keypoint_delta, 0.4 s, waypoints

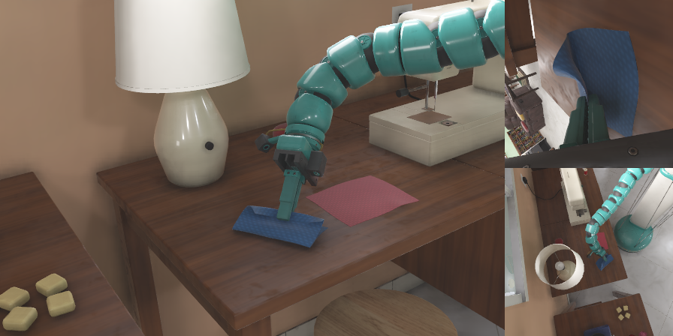R 24 443 825, -30 70 -65, 31 71 63, 2. Camera 1234, -3 40 92, 100 7 0

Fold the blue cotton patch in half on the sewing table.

R500505503499498497502504503
